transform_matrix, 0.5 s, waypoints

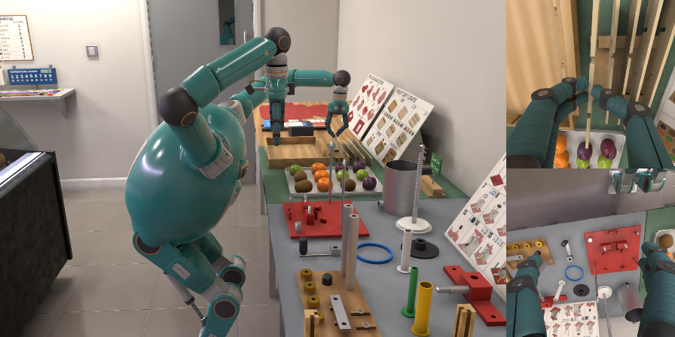R 288 -351 307, 0 0 -100, 0 100 0, 126, tips 0 -75 146, 12 74 147, -12 74 147. L 527 393 103, -8 0 -100, 100 4 -8, 0, tips 0 8 144, 12 -7 146, -12 -7 146. Base. Camera 306 -1555 629, -7 94 -33, 100 6 -2
right matrix: -1.000 0.000 0.000 0.288 0.000 1.000 0.000 -0.351 0.000 0.000 -1.000 0.307; gripper: 0.126; thumb: 0.000 -0.075 0.146; index: 0.012 0.074 0.147; middle: -0.012 0.074 0.147
left matrix: -0.038 0.996 -0.076 0.527 0.999 0.038 0.000 0.393 0.003 -0.076 -0.997 0.103; gripper: 0.000; thumb: 0.000 0.008 0.144; index: 0.012 -0.007 0.146; middle: -0.012 -0.007 0.146
base: 0.000 0.000 0.000

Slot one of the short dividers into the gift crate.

right matrix: -1.000 0.000 0.001 0.288 0.000 1.000 0.000 -0.351 -0.001 0.000 -1.000 0.307
left matrix: 0.505 0.861 -0.056 0.459 0.863 -0.503 0.051 0.421 0.016 -0.074 -0.997 0.106; thumb: 0.000 -0.021 0.125; index: 0.012 0.016 0.132; middle: -0.012 0.016 0.132
